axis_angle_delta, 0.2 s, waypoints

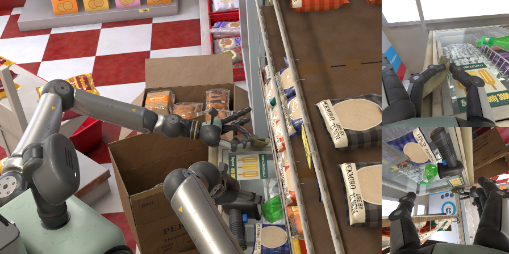R 413 -217 1007, 57 23 -79, -38 93 0, 122, tips 0 -71 145, 23 69 147, 0 69 147, -23 69 147. L 723 3 871, 56 -81 -20, -83 -54 -12, 3, tips 0 14 147, 23 -105 127, 0 -6 143, -23 -104 128. Camera -379 -1018 2109, 52 60 -61, 69 -71 -11

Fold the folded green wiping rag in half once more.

right position: 0.0 0.0 0.0; gripper: 12.2; thumb: 0.0 0.0 0.0; index: 0.0 0.0 0.0; middle: 0.0 0.0 0.0; ring: 0.0 0.0 0.0
left position: -0.3 -0.9 0.0; rotation: 0.18 -0.27 0.95 1.6; gripper: 0.0; thumb: 0.0 -0.5 -0.2; index: 0.0 -0.1 -0.1; middle: 0.0 0.7 -0.3; ring: 0.0 0.0 0.0
